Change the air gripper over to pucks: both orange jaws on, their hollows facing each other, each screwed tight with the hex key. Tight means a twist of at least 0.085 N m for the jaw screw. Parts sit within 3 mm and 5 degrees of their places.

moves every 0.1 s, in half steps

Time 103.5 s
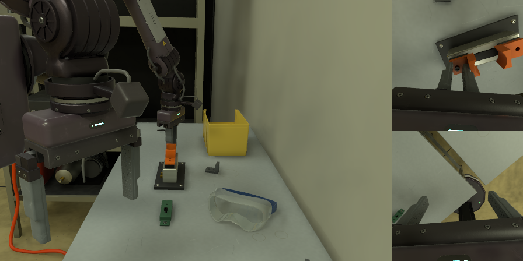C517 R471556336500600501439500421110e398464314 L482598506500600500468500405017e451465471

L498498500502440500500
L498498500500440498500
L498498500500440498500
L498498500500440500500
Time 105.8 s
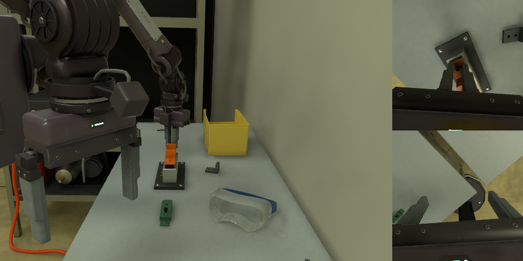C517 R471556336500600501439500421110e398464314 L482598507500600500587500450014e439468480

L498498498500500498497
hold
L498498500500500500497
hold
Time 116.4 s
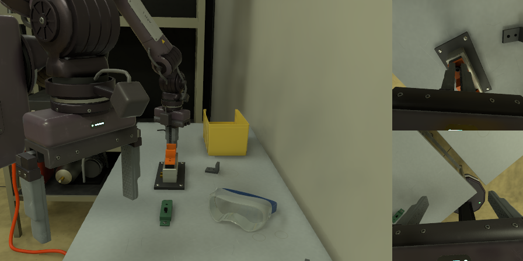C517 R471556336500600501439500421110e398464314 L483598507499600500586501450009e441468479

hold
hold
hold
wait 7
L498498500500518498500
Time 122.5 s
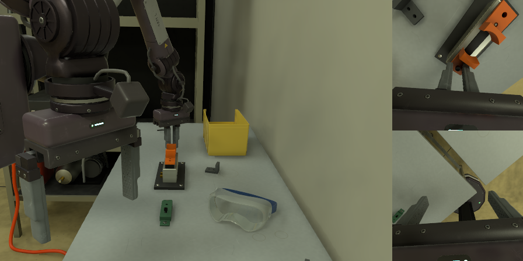C517 R472556336500600501439500421110e398464314 L482598506500600500421500439017e459465466

L498498498502440498500
L498498500500442498500
L498498500500442500500
L498500500500440500500
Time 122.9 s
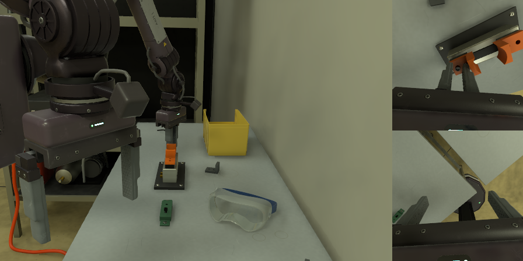C517 R471556336500600501439500421110e398464314 L482598506501600501456501410017e455465468

L496500500500440500500
L496498500500440500500
L498498500500440500500
L498498500500440500500
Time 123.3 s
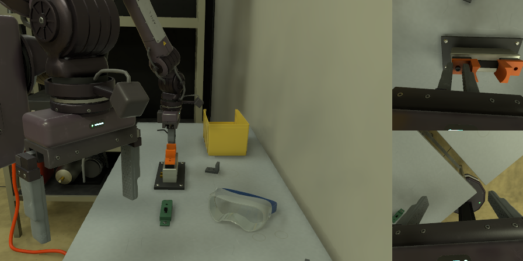C517 R472556336500600501439500421110e398464314 L483598507500600501496501400017e451465472

L496498498500440500500
L496498498500440500500
L498498500500440498500
L500498500500442498500
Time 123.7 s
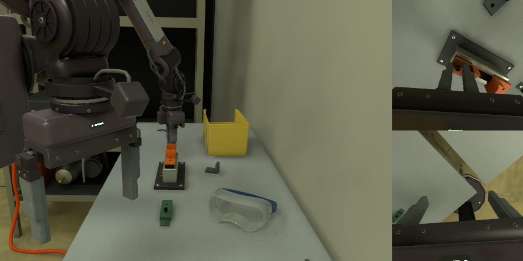C517 R472556336500600501439500421110e398464314 L483598507500600501547501412017e446466475

L498498500500440500500
L498500500500440500500
L498500498500442500500
L496498498500454500500
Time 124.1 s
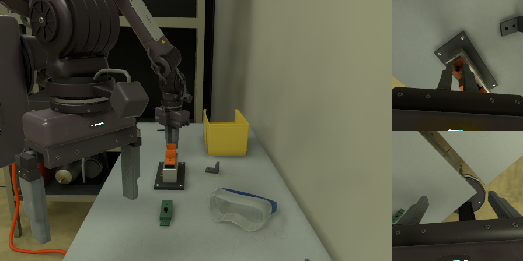C517 R471556336500600501439500421110e398464314 L483598507500600501581501442017e442467478

L496498500500478500500
L496498500
hold
hold
hold
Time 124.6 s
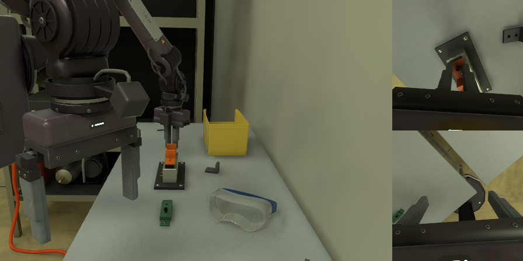C517 R471556336500600501439500421110e398464314 L482598507499600500586501450017e441468479

hold
hold
L498498500500500500497
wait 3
L498500498500500500497
L498500498500500500497
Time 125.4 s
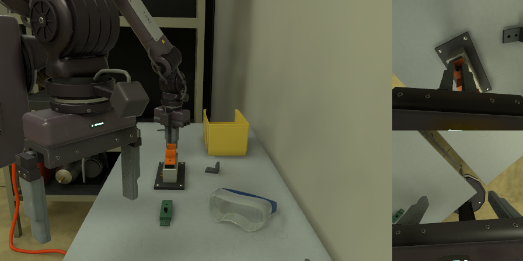C517 R471556336500600501439500421110e398464314 L482598507499600500586501450013e442468479

L496498500500500500497
L496498500500500500497
hold
hold
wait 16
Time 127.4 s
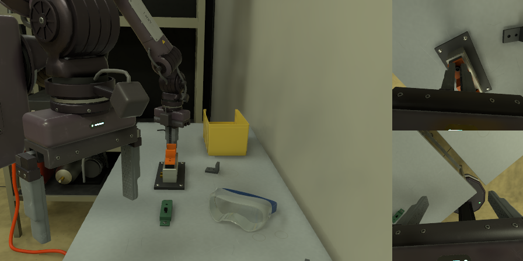C517 R472556336500600501439500421110e398464314 L482598507499600500586501450009e442468478

L498498500500518500500
L498498500500550500500
L496498500500570500500
L498498500500576500500
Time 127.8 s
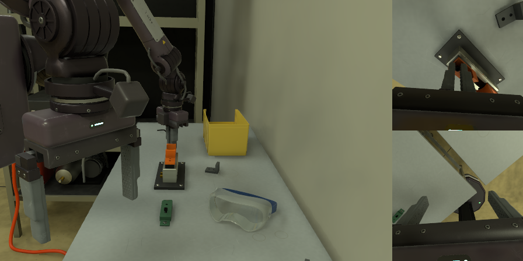C517 R472556336500600501439500421110e398464314 L483598507499600501560501420009e444467476

L498498500500578500500
L498498500500578498500
L496498500500578498500
L496498500502578500500
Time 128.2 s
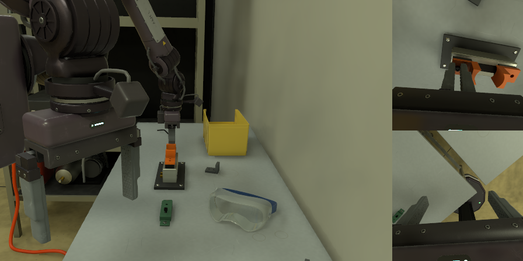C517 R472556336500600501439500421110e398464314 L483598506500600501504501400009e450465472

L496498500502576500500
L498498500500576500500
L498498498500576500500
L498498500500578500500
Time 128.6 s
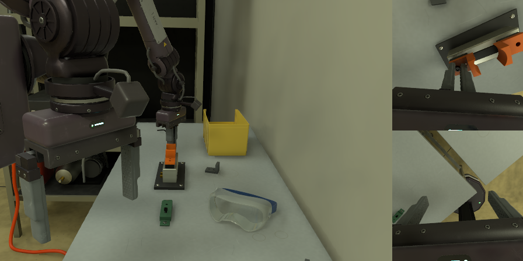C517 R471556336500600501439500421110e398464314 L482598506501600501447501415009e455465468

L498498500500578500500
L498498500500578500500
L498498500502576500500
L498498500502576500500
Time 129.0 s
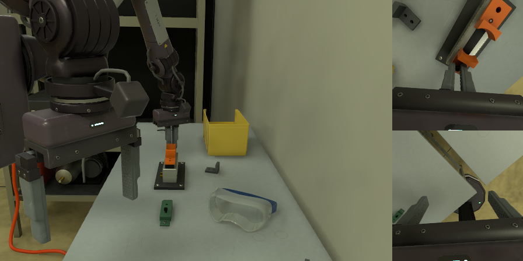C517 R472556336500600501439500421110e398464314 L482598506501600501412501453009e461465464

L498498500500578500500
L498498500500578500500
L498498500500578500500
L498498500500576500500
